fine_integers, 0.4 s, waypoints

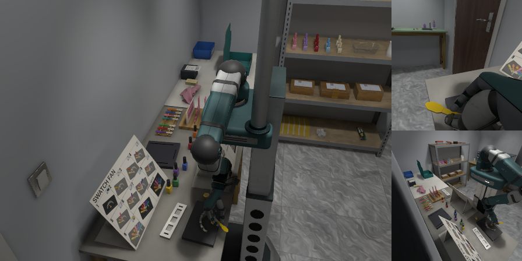R 52 267 72, -42 40 -81, 70 72 -1, 0, tips 16 37 124, 16 57 125, 7 45 63. Base. Camera -74 1110 1193, 20 -77 -60, -97 -23 -3
5201,26686,7176,-9576,-23562,-2981,0,1552,3716,12371,1641,5666,12471,670,4500,6302,0,0,0

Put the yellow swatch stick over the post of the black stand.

4980,26553,6727,-9466,-23691,-2880,0,1700,4996,11895,1857,4377,11983,667,4508,6305,10,0,-4
